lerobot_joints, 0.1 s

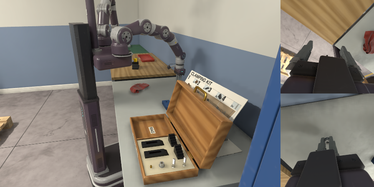R joints -7 74 19 46 0 41 21, 571 -123 50, 0 0 -100, -23 -97 0, 15. L joints 51 23 7 133 0 18 -41, 245 413 253, 0 1 -100, 18 -98 0, 94. Torso joints 882. Base. Camera -349 -1220 572, 42 81 -40, 89 -46 -1
{"right_j1.pos": -7.3, "right_j2.pos": 74.2, "right_j3.pos": 19.0, "right_j4.pos": 45.6, "right_j5.pos": -0.1, "right_j6.pos": 41.3, "right_j7.pos": 20.9, "right_grip.pos": 16, "left_j1.pos": 50.8, "left_j2.pos": 22.6, "left_j3.pos": 6.6, "left_j4.pos": 132.7, "left_j5.pos": 0.1, "left_j6.pos": 17.7, "left_j7.pos": -40.5, "left_grip.pos": 100, "t1.pos": 882.3, "forward.pos": 0.0, "left.pos": 0.0, "turn_left.pos": 0.0}

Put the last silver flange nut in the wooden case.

{"right_j1.pos": -7.1, "right_j2.pos": 64.6, "right_j3.pos": 22.0, "right_j4.pos": 52.8, "right_j5.pos": -0.1, "right_j6.pos": 41.1, "right_j7.pos": 20.4, "right_grip.pos": 0, "left_j1.pos": 50.8, "left_j2.pos": 22.5, "left_j3.pos": 6.6, "left_j4.pos": 132.7, "left_j5.pos": 0.1, "left_j6.pos": 17.7, "left_j7.pos": -40.5, "left_grip.pos": 100, "t1.pos": 882.2, "forward.pos": 0.1, "left.pos": 0.3, "turn_left.pos": 0.0}
